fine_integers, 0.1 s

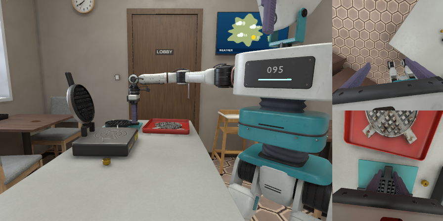R 210 -756 48, -1 0 -100, 69 73 -1, 42. L 475 157 387, 0 0 -100, 0 -100 0, 128. Base. Camera 829 217 290, -67 -73 -15, -74 67 1
20982,-75649,4763,-11600,-29152,81,4152,47488,15691,38697,-31415,-3,-24,12800,0,0,0

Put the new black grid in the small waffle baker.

20913,-75563,3988,-11509,-29206,-23,4153,47502,15687,38690,-31413,-3,-23,12800,0,-2,-1
